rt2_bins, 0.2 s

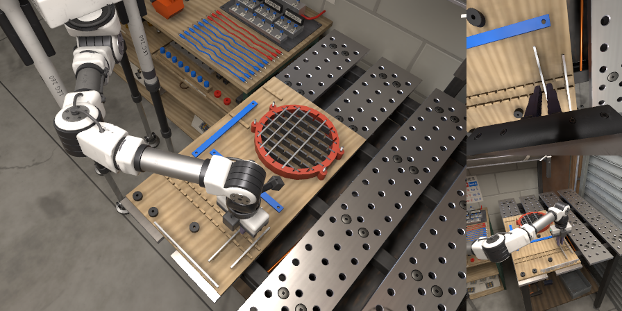R 858 21 60, 0 -1 -100, 99 16 0, 11. Base. Camera 1077 -176 859, -41 32 -85, 60 80 1

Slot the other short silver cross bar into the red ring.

0 127 128 121 128 128 126 230 128 128 128
